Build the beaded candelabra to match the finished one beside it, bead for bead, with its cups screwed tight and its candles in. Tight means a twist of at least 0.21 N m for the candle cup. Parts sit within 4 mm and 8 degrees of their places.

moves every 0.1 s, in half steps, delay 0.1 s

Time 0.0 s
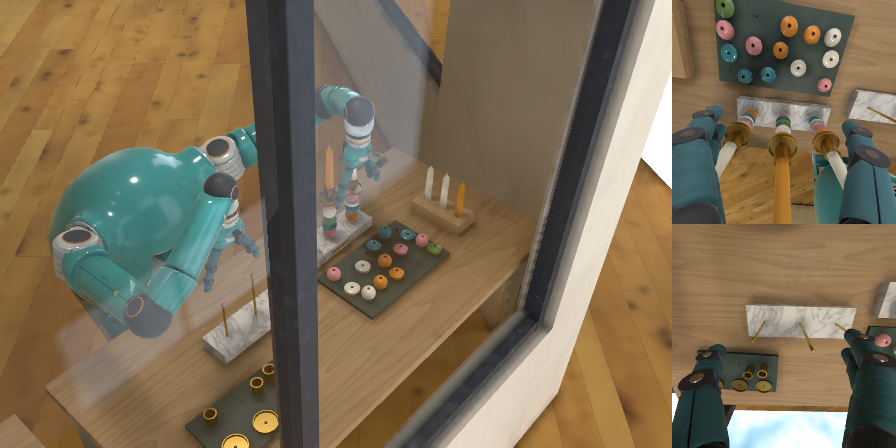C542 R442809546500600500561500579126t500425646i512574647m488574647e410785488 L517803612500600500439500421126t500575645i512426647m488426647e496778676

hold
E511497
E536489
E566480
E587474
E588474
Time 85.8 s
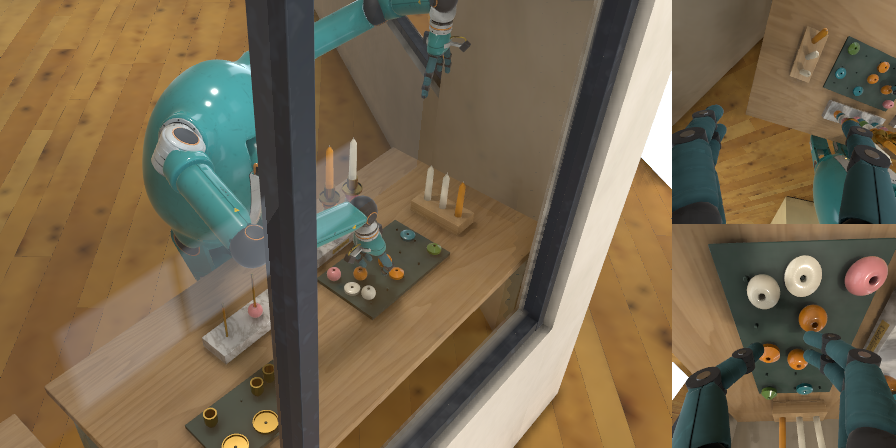C542 R528843584517597520425500567044t500469646i512530647m488530646e458775529 L570765684500600500456500410126t500575645i512426647m488426647e531740738

R469504517
R474512514
R480518510
R487518506
R494514504
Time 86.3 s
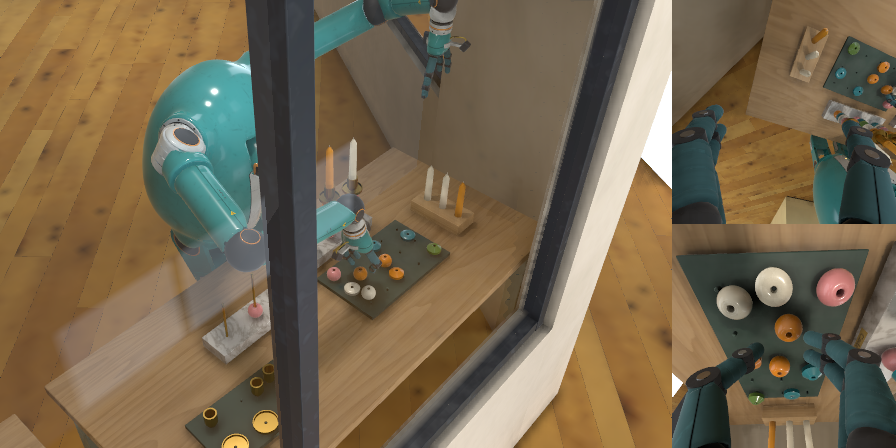C542 R521846587517597520425500567044t500469646i512530647m488530646e456777527 L570765684500600500456500410126t500575645i512426647m488426647e531740738

hold
hold
hold
R497504501
R497508501
R497516501
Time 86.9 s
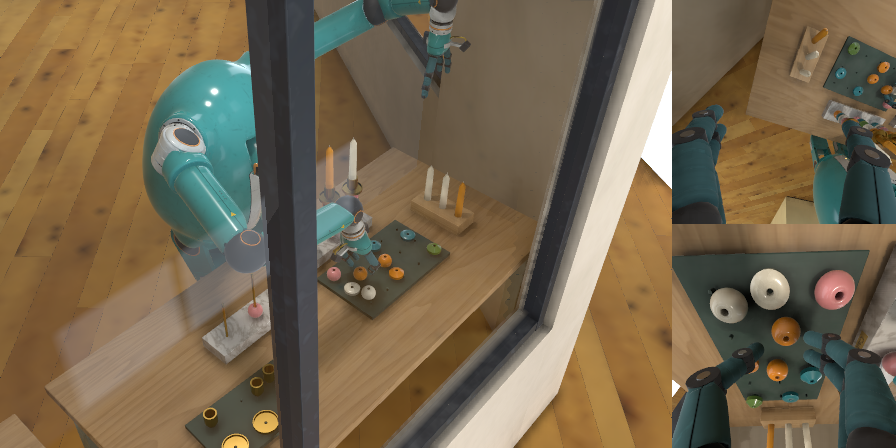C542 R520847588517597520425500567044t500469646i512530647m488530646e455778527 L570765684500600500456500410126t500575645i512426647m488426647e531740738

R497522501
R496524501e501506503
R497522501
R497518501
R499512502
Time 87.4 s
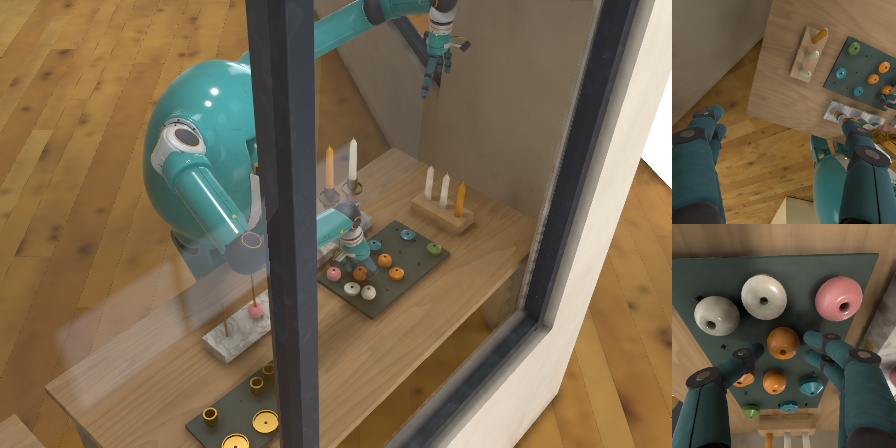C542 R520853588517597520425500566044t500469646i512530647m488530646e455780528 L570765684500600500456500410126t500575645i512426647m488426647e531740738

R500506500
hold
hold
hold
Rt500505500i500495500m500495500
hold
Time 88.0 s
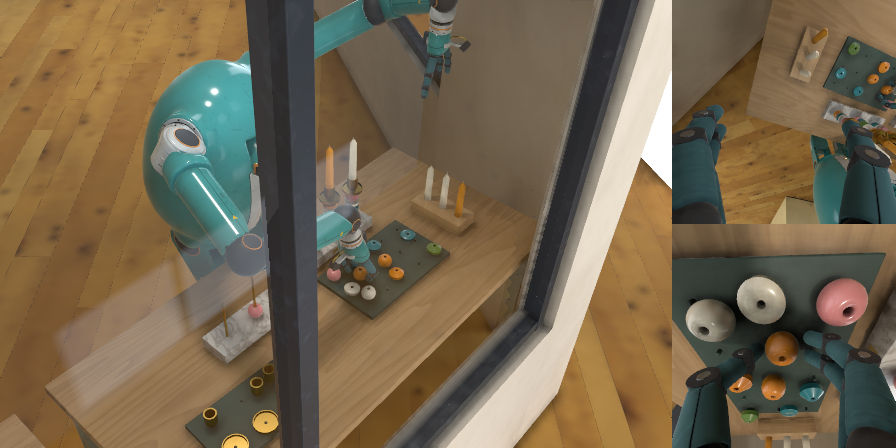C542 R519855588517597520425500566044t500469646i512530647m488530646e455781528 L570765684500600500456500410126t500575645i512426647m488426647e531740738

Rt500505500i500495500
Rt500505500i500495500m500495500
Rt500505500i500495500m500495500
Rt500501500i500495500
Rt500501500i500499500m500499500
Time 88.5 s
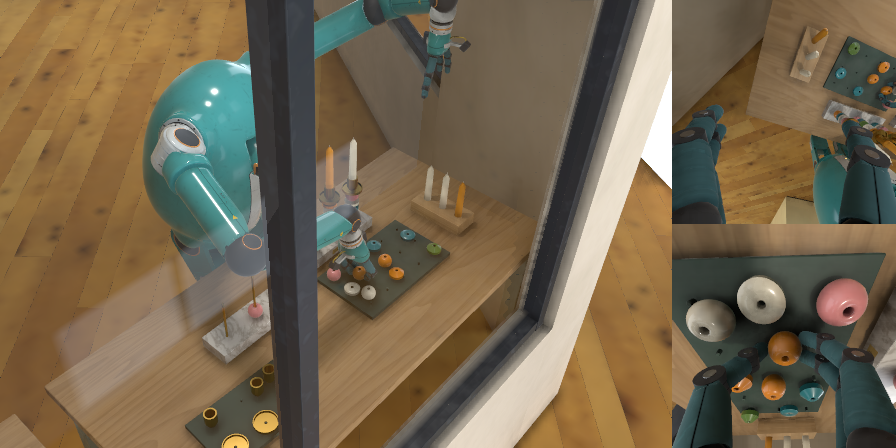C542 R519855588517597520425500566032t500474646i512523647m488523647e455781528 L570765684500600500456500410126t500575645i512426647m488426647e531740738

Rt500505498i500497499m500498499
Rt500509497i500495498m500496499
Rt500511496i500493497m500494498
Rt500510497
R500498500i500492498
R500492500
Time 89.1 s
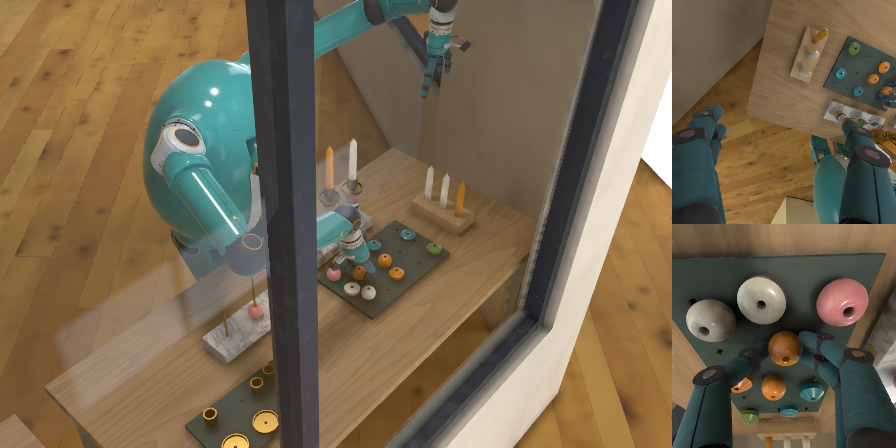C542 R519855588517597520425500567030t500476645i512523646m488522646e455781528 L570765684500600500456500410126t500575645i512426647m488426647e531740738

R500484500
R500476500
R500466500
R500460500
R499456497499498502500
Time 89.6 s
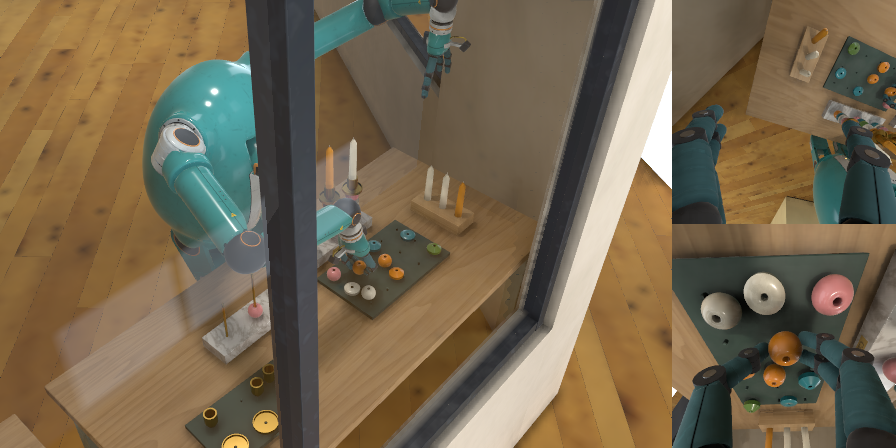C542 R519848588517597520425500567029t500476645i512523647m488522646e455778527 L570765684500600500456500410126t500575645i512426647m488426647e531740738

R494454492499496502500
R487450483500492500500
R480446472500488500500
R474444464500486500500
R471442461502484501500
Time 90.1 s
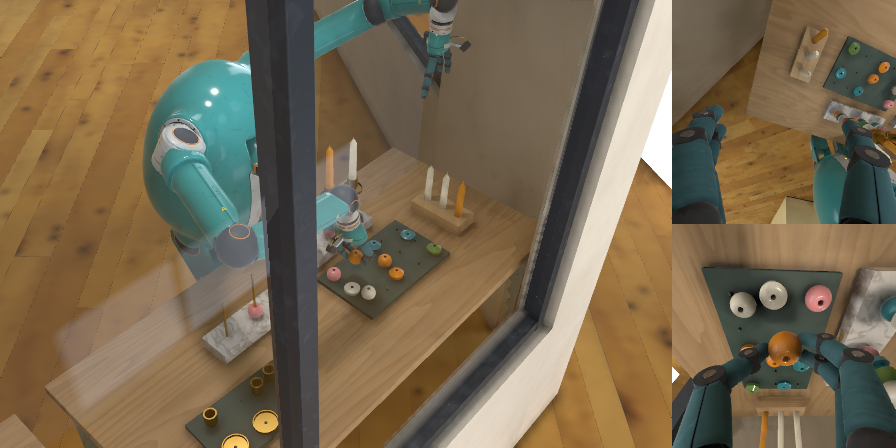C542 R516834584516597520421500561029t500476645i512523647m488522646e452770524 L570765684500600500456500410126t500575645i512426647m488426647e531740738

R470442458501482503500
R469442460500482500500
R465446465500484500500
R460456470499484502500
R447466476499482502500e450468485
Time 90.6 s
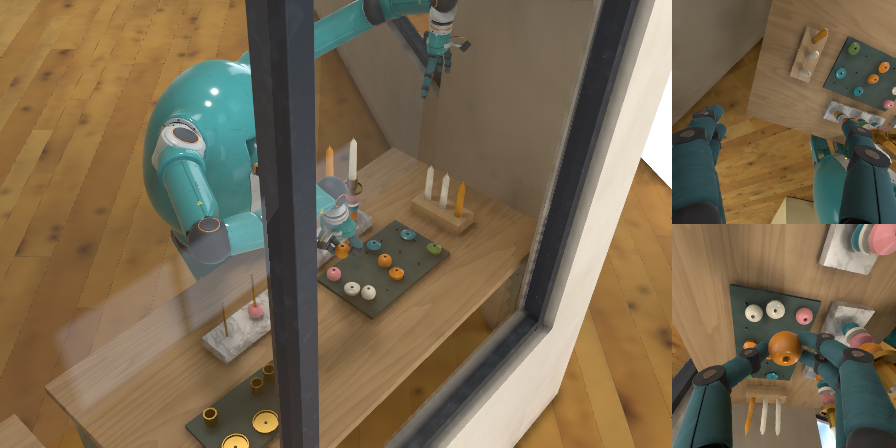C542 R507819573512597523412500548029t500477645i512523647m488522646e439761517 L570765684500600500456500410126t500575645i512426647m488426647e531740738

R436474483500482500500
R428480488500484500500
R423488491500484500500
R422490493500484500500
R422490493501484503500
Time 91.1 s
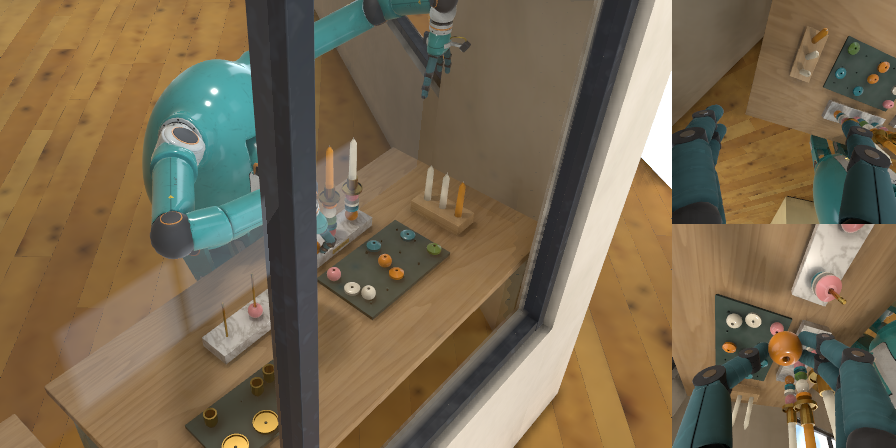C542 R488813569509597524406500533029t500477645i512523647m488522646e423753514 L570765684500600500456500410126t500575645i512426647m488426647e531740738

R430494493501484503500
R440498497499486502500
R454504497499490502500t500508498m500493498
R469510498500494500500
R484512499
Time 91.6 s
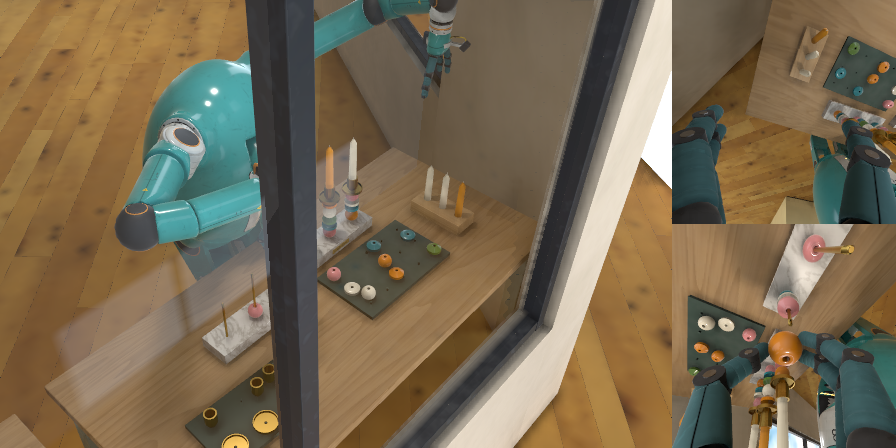C542 R471813568505597525402500521029t500476645i512523647m488522646e406748513 L570765684500600500456500410126t500575645i512426647m488426647e531740738

R494510498
R500506500
hold
R500500500
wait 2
R502506501
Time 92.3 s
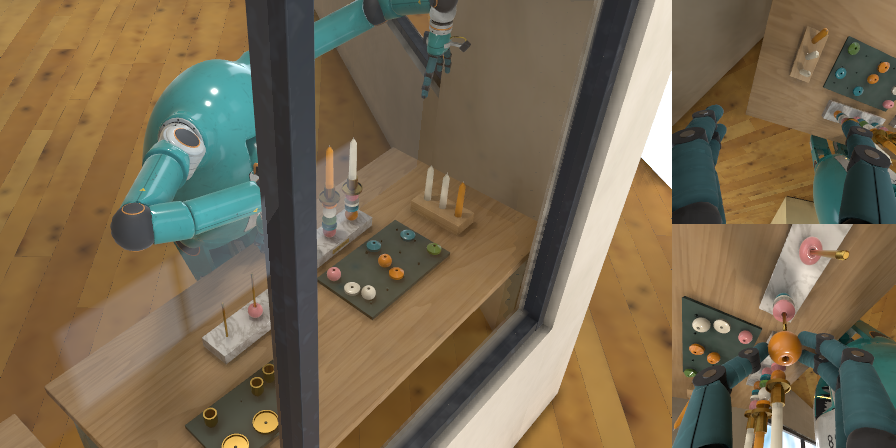C542 R470815568505597525402500521029t500476645i512523647m488522646e404748514 L570765684500600500456500410126t500575645i512426647m488426647e531740738

R502512501
R502516501
R500518500
hold
R500502500
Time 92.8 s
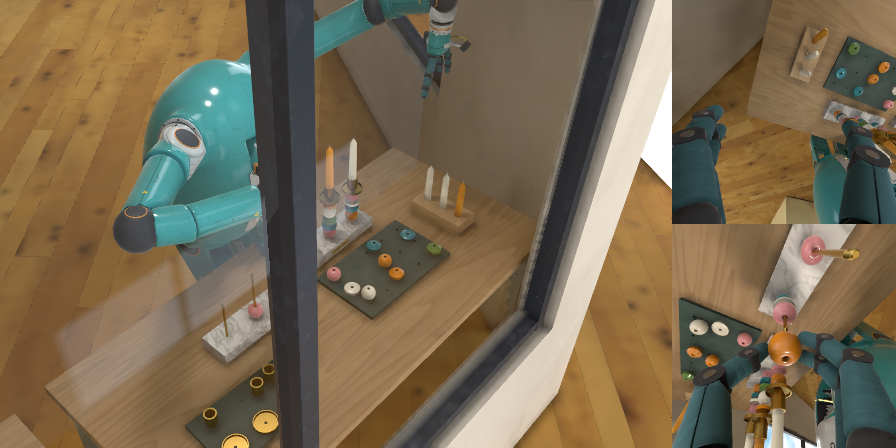C542 R470818568505597525402500521029t500476645i512523647m488522646e405750513 L570765684500600500456500410126t500575645i512426647m488426647e531740738

hold
hold
R500502500
R500508500
R500510500
R500510500
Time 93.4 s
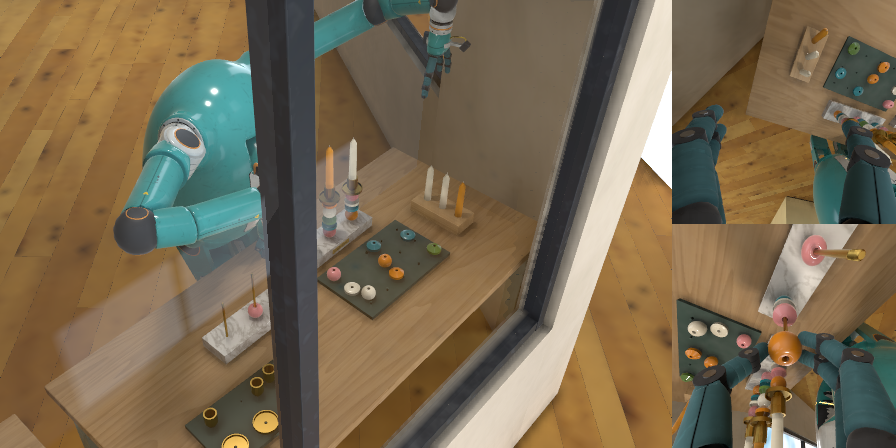C542 R470820568505597525402500521029t500476645i512523647m488522646e405751513 L570765684500600500456500410126t500575645i512426647m488426647e531740738

R500510500
R500512500
R503514499
R501512498
R501510498
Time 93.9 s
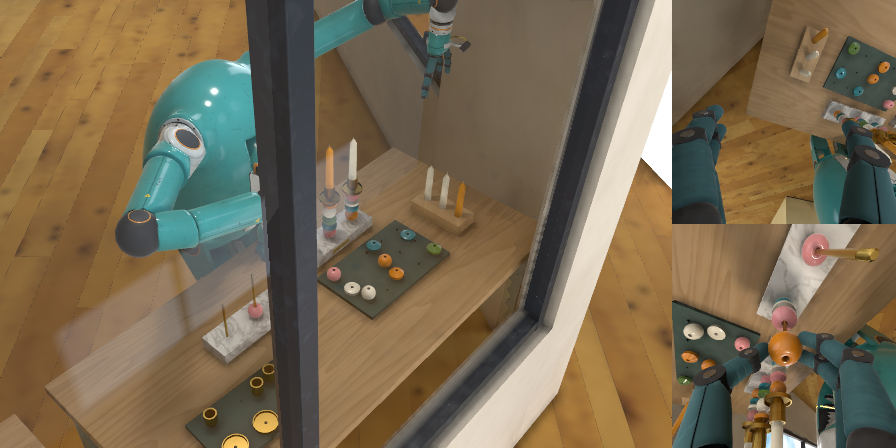C542 R470823568505597525402499521029t500476645i512523647m488522646e406752513 L570765684500600500456500410126t500575645i512426647m488426647e531740738

R501510498
R501512498
R502512501
R502512501
R501512498
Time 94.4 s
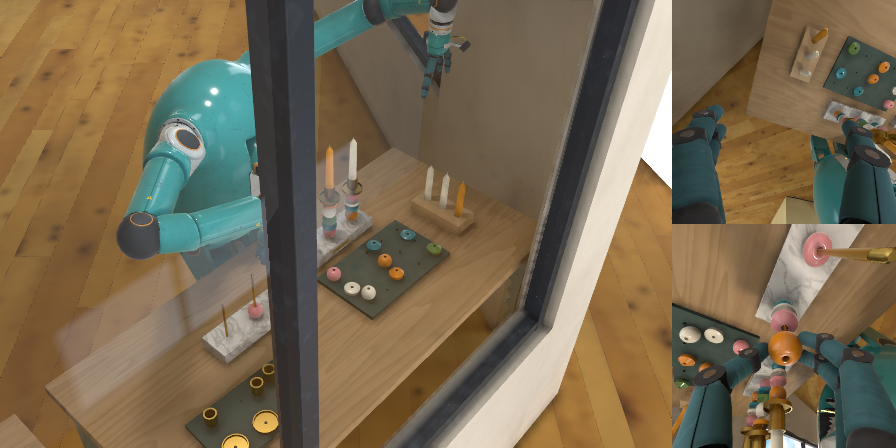C542 R470826568505597525402499521029t500476645i512523647m488522646e406754513 L570765684500600500456500410126t500575645i512426647m488426647e531740738

R501510498
R500510500
R501512498
R501512498
R500512500
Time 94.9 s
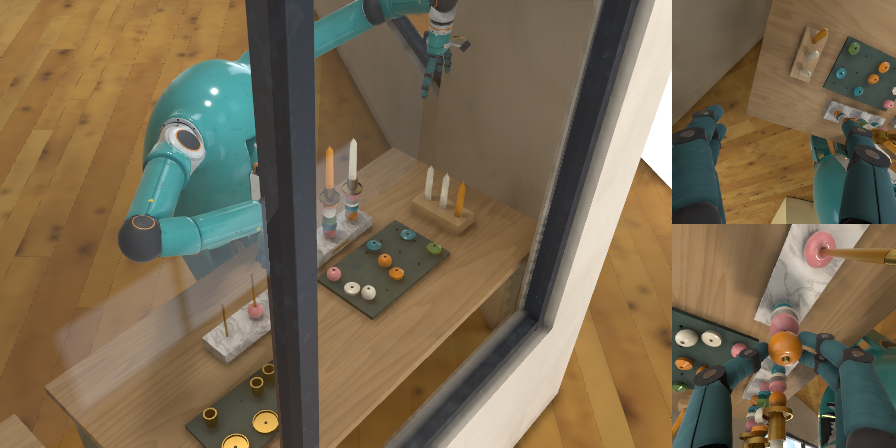C542 R470829568505597525402500521029t500476645i512523647m488522646e407755513 L570765684500600500456500410126t500575645i512426647m488426647e531740738

R500512500
R500508500
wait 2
Rt500507498i500494498m500496499
Rt500502500i500498500m500499500
Rt500499500i500501500m500501500
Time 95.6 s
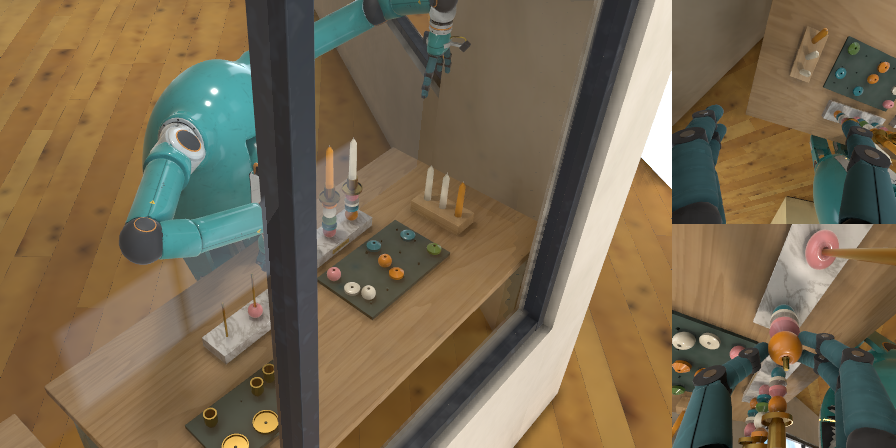C542 R470831568505597525402500521030t500476645i512524647m488522646e407756512 L570765684500600500456500410126t500575645i512426647m488426647e531740738

Rt500498500i500502500m500502500
Rt500497500i500503500m500503500
Rt500496500i500504500m500504500
Rt500493500i500507500m500508500
R500502500
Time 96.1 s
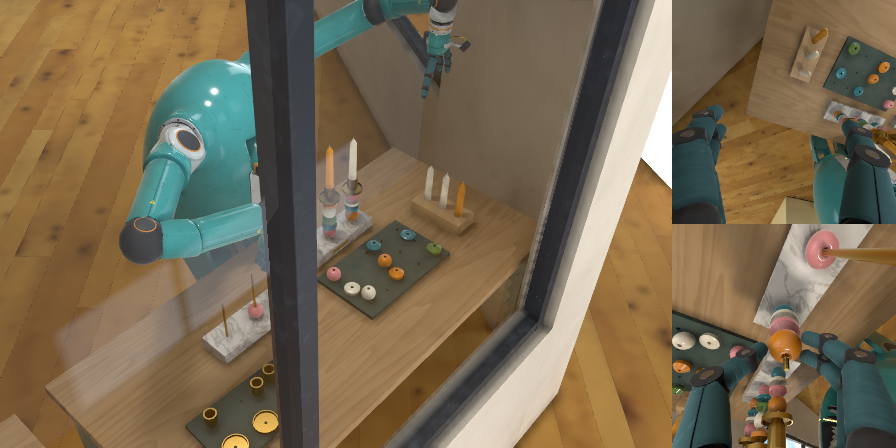C542 R470831568505597525402500521038t500472646i512527647m488526646e407756512 L570765684500600500456500410126t500575645i512426647m488426647e531740738

Rt500495500
R500500500
Rt500499500
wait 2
R500492500
R500480500
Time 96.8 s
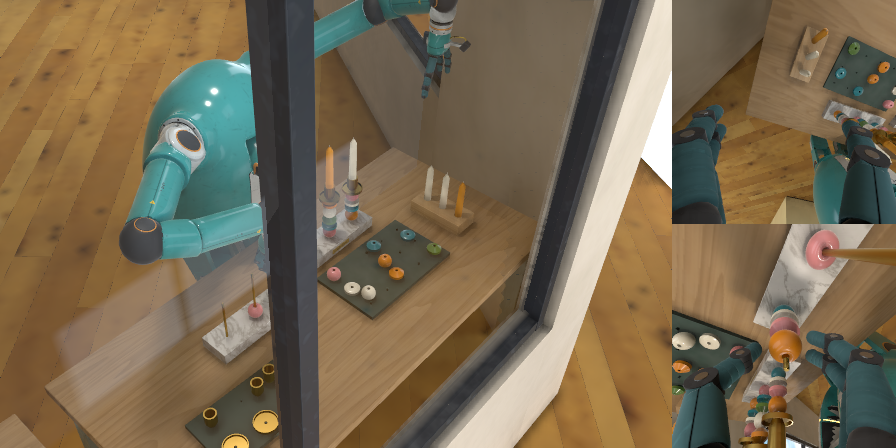C542 R470831568505597525402500521049t500467646i512533647m488532646e407757512 L570765684500600500456500410126t500575645i512426647m488426647e531740738

R499466497
R501454498
R510450501500502500500
R522458503499506502500
R542474506499512502500
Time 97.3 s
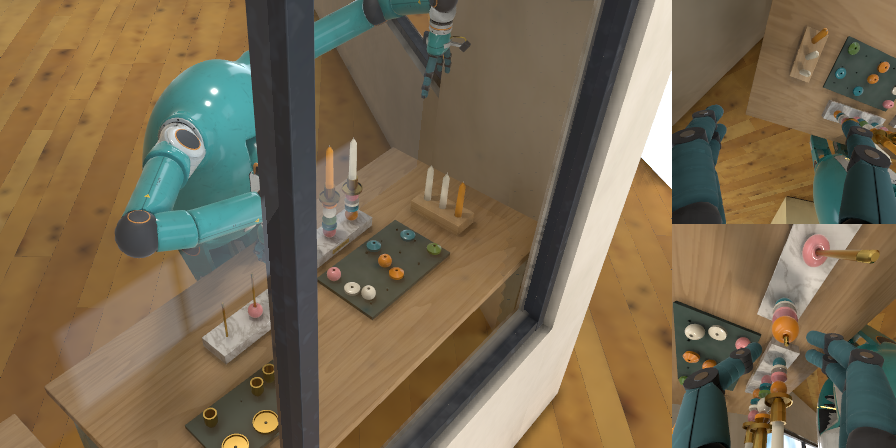C542 R471821568505597525402500521049t500467646i512533647m488532646e406752513 L570765684500600500456500410126t500575645i512426647m488426647e531740738

R559490507497518501500
R570504507497524503500
R576512507497526503500
R578516505495526503500
R580516506495526503500e577518515
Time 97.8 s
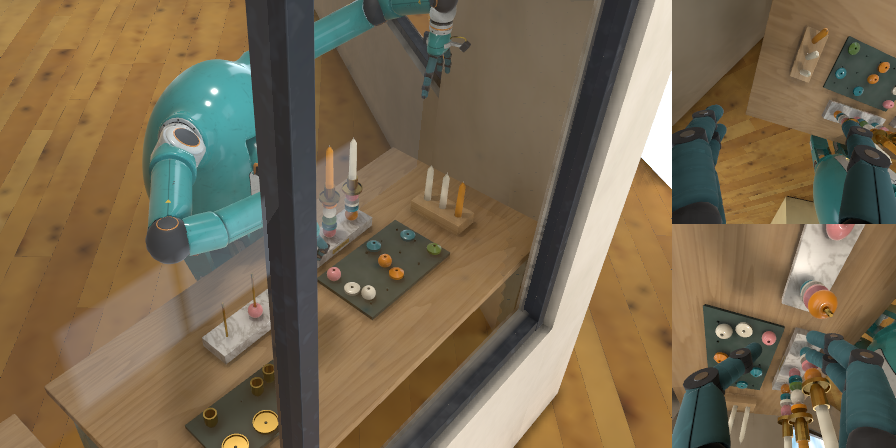C542 R487819570507597522408498538049t500467646i512533647m488532646e422757513 L570765684500600500456500410126t500575645i512426647m488426647e531740738

R578516507496526501500
R576516511496524501500
R571516520496522501500
R568514531496518501500
R559512545497514501500
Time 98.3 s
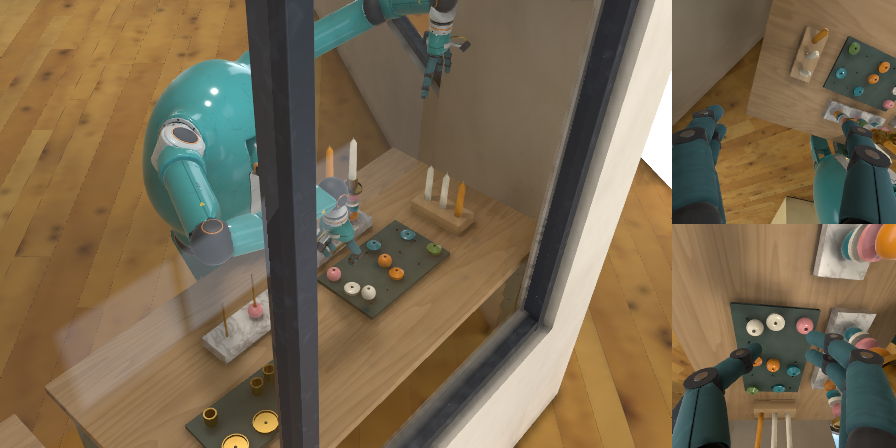C542 R508823572509598516419498559049t500467646i512533647m488532646e443763519 L570765684500600500456500410126t500575645i512426647m488426647e531740738

R553510556498512499500
R547512560498512499500
R547512560498510499500
R547512560498510499500
R548512563498510499500e560504554
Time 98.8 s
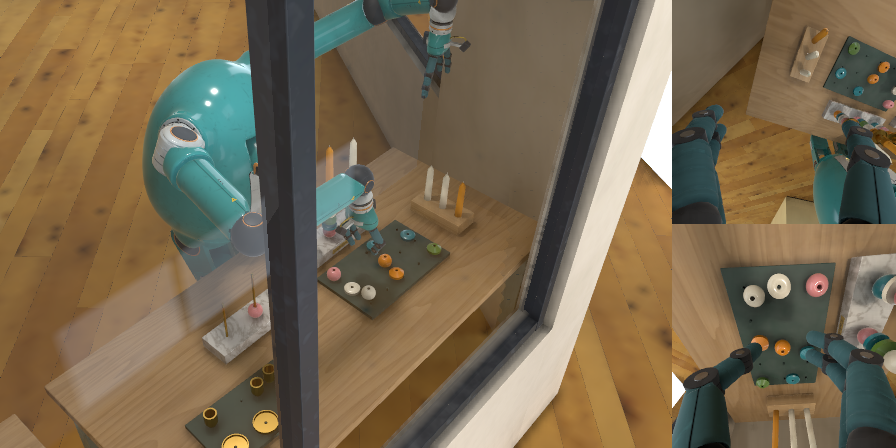C542 R523827587510599513427498568049t500467646i512533647m488532646e461767530 L570765684500600500456500410126t500575645i512426647m488426647e531740738

R548514563497508501500
R548512565500508500500
R546512564500510500500
R548514565498510499500
R547516567498510499500
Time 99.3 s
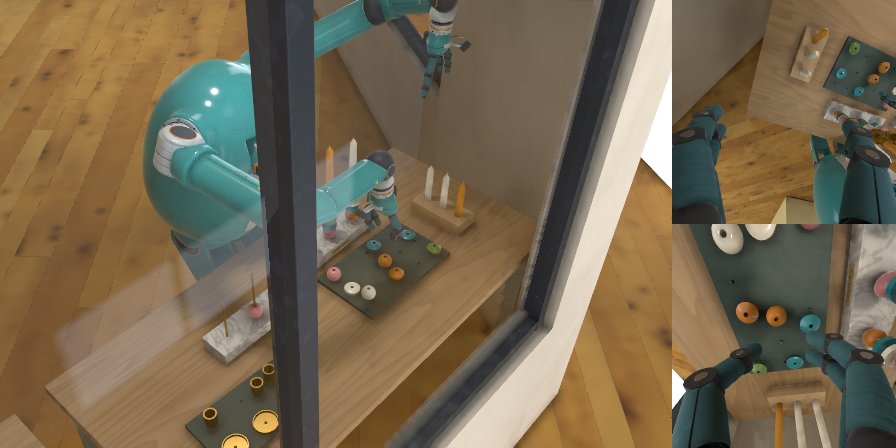C542 R536830604509599511433498574049t500467646i512533647m488532646e477769547 L570765684500600500456500410126t500575645i512426647m488426647e531740738

R547516567498510499500
R546514564498510499500
R545514561500510500500
R539520553500508500500
R530526542498506499500
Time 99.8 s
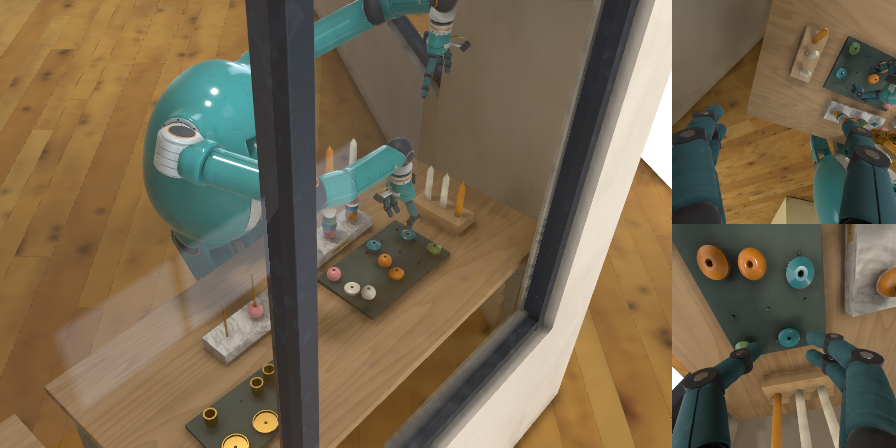C542 R549835622509599508441499581049t500467646i512533647m488532646e487771569 L570765684500600500456500410126t500575645i512426647m488426647e531740738

R521534526e509510543
R512540515
R504540506
R502536501
R500526500
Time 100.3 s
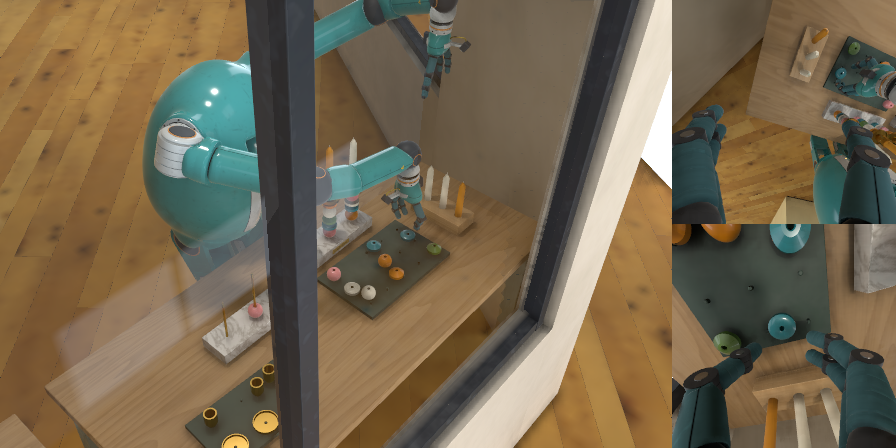C542 R554844629510599507443500582049t500467646i512533647m488532646e490776580 L570765684500600500456500410126t500575645i512426647m488426647e531740738

R500516500
R500508500
hold
hold
hold
R500504500500502500500
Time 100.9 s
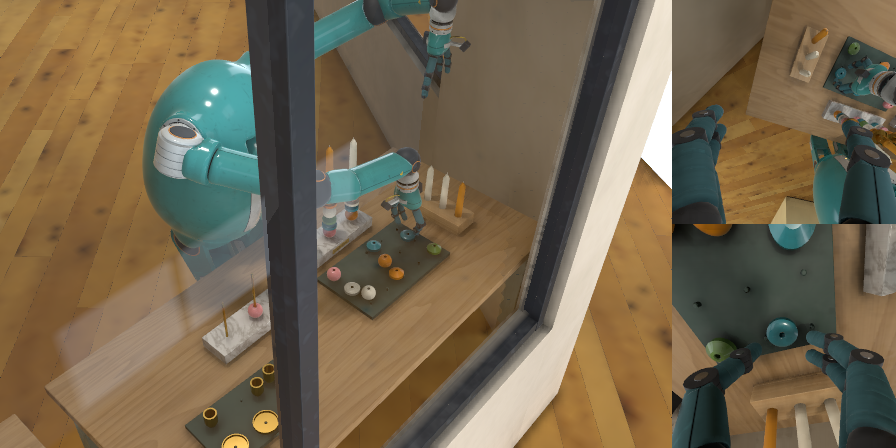C542 R554848629510599507443500582049t500467646i512533647m488532646e489778581 L570765684500600500456500410126t500575645i512426647m488426647e531740738

R501508498
R501516498
R501522498
R501524498
R501522498
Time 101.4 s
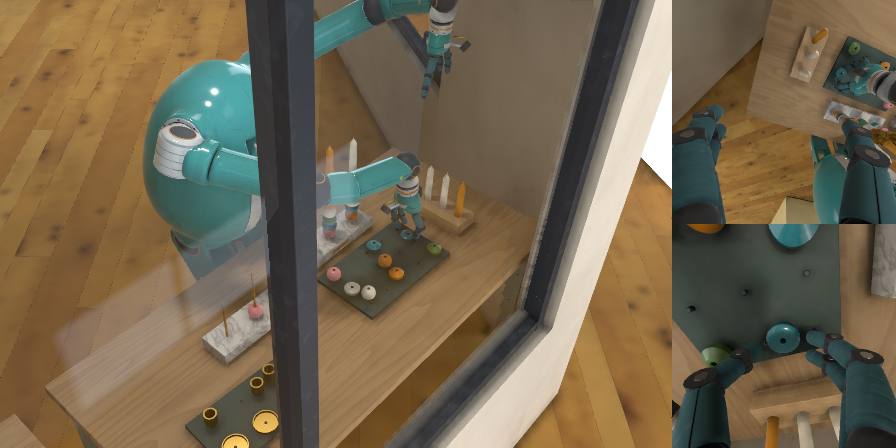C542 R554852629510599507444500583049t500467646i512533647m488532646e489780582 L570765684500600500456500410126t500575645i512426647m488426647e531740738

R501518498
R501512498500502500500
hold
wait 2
Rt500505500i500494500m500495500
hold
